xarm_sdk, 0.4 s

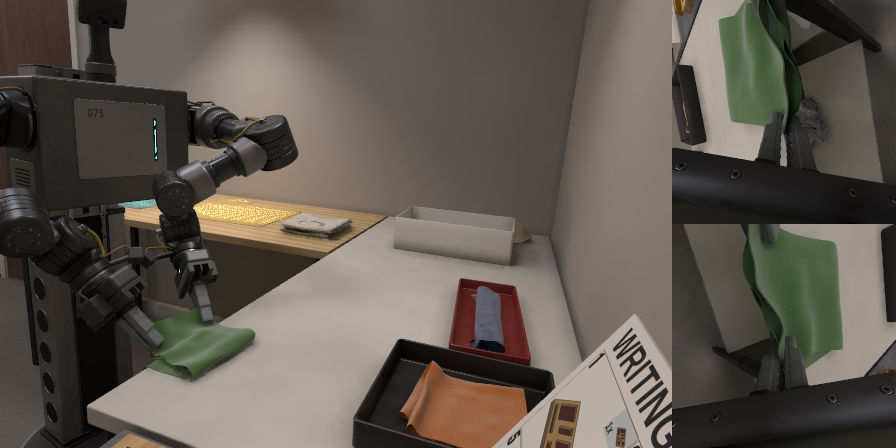R 499 -186 798, 60 34 -73, 73 15 67, 4. L 485 -66 792, 69 -26 -68, -64 24 -73, 8. Base. Camera 1117 -581 1161, -55 81 -22, 82 57 5
right.set_servo_cartesian([499.1, -185.8, 797.9, 137.4, -9.0, 110.2])
right.set_gripper_position(34)
left.set_servo_cartesian([485.4, -65.6, 792.5, -132.9, -0.1, -110.6])
left.set_gripper_position(60)
base.move(0.0, 0.0, 0.0)

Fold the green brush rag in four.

right.set_servo_cartesian([499.3, -185.4, 797.9, 137.4, -9.0, 110.2])
right.set_gripper_position(0)
left.set_servo_cartesian([481.3, -63.3, 790.6, -132.9, -0.1, -110.6])
left.set_gripper_position(22)
